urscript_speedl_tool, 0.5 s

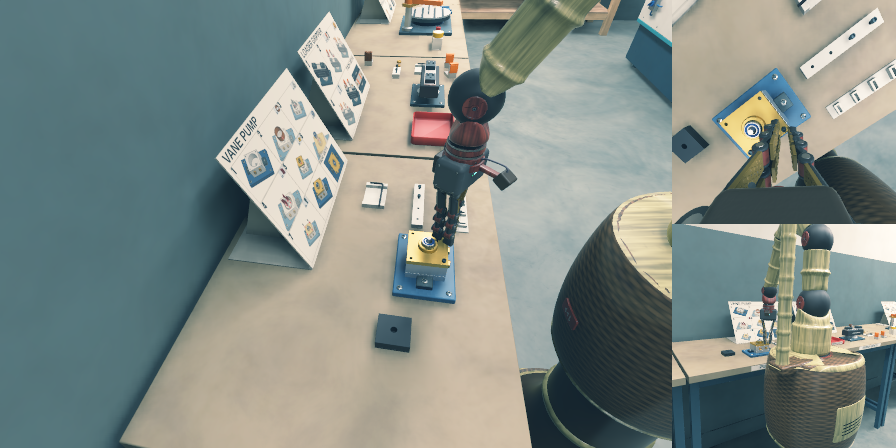R 200 531 557, 0 100 0, 71 0 70, 13. Camera 613, -3 67 74, 100 4 0

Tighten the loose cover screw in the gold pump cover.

speedl(in_tool([-0.004, 0.002, 0.003, 0.00, 0.00, -0.59]), a=5)
rq_move(230)
